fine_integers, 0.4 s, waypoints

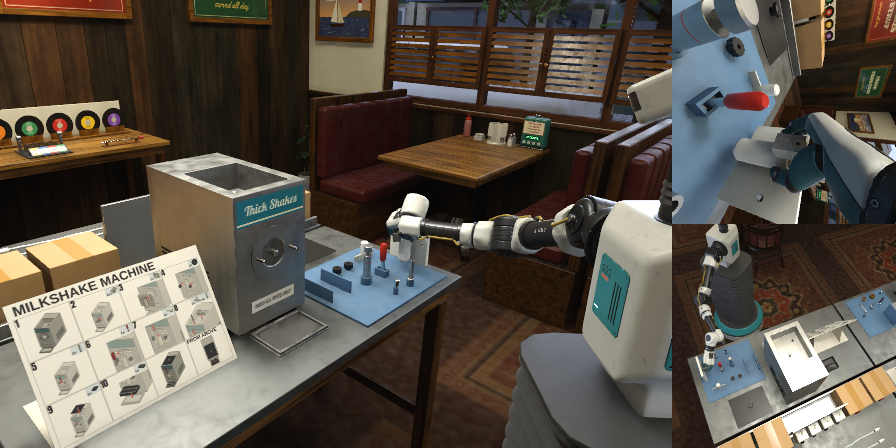R 306 -855 118, -43 -49 -76, 76 -65 -2, 32, tips 15 22 124, 25 70 126, 7 69 125, -10 42 57, -22 41 52. Base. Camera 490 689 759, 3 -93 -36, -100 -4 3
30598,-85549,11813,24573,11485,-9149,3243,1529,2203,12420,2467,6982,12554,713,6910,12546,-959,4152,5699,-2150,4107,5202,0,0,0

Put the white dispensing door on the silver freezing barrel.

32250,-81174,19729,25129,12169,-10421,1740,1901,5653,11209,2178,5109,12024,602,5230,11883,-1061,4241,5629,-2147,4189,5117,8,-5,0
